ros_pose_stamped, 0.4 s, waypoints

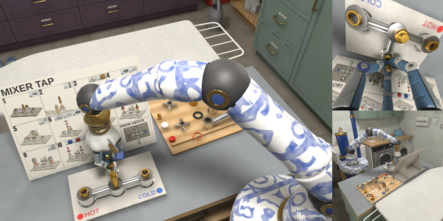R 435 427 83, 0 1 -100, 23 97 1, 5, tips 0 -9 145, 10 5 146, -11 6 146. Base. Camera -121 432 853, 64 -22 -73, -35 -94 -3
pose: {position: {x: 0.4354, y: 0.4274, z: 0.0832}, orientation: {x: 0.113, y: 0.994, z: 0.003, w: 0.002}}
gripper: {position: 0.0051}
thumb: {thumb_x: 0.0000, thumb_y: -0.0086, thumb_z: 0.1454}
index: {index_x: 0.0096, index_y: 0.0047, index_z: 0.1457}
middle: {middle_x: -0.0107, middle_y: 0.0062, middle_z: 0.1459}
base: {forward: 0.0000, left: 0.0000, turn_left: 0.000}

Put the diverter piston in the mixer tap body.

pose: {position: {x: 0.4354, y: 0.4276, z: 0.0815}, orientation: {x: 0.113, y: 0.994, z: 0.004, w: 0.002}}
gripper: {position: 0.0123}
thumb: {thumb_x: 0.0000, thumb_y: 0.0084, thumb_z: 0.1354}
index: {index_x: -0.0185, index_y: -0.0050, index_z: 0.1263}
middle: {middle_x: 0.0163, middle_y: -0.0062, middle_z: 0.1264}
